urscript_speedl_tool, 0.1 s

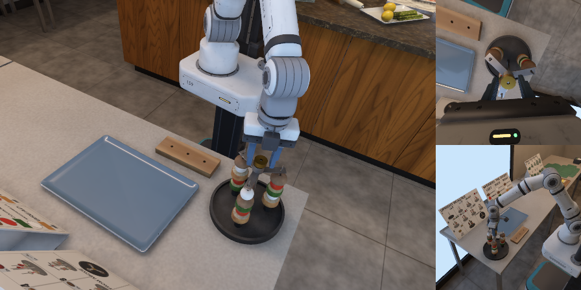R 152 502 473, 0 100 0, 100 0 -9, 42. Base. Camera 708, 7 70 71, 99 -10 0

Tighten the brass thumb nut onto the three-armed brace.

speedl(in_tool([0.000, 0.000, 0.000, 0.00, 0.00, 0.00]), a=5)
rq_move(157)
set_base([0.000, 0.000, 0.00])
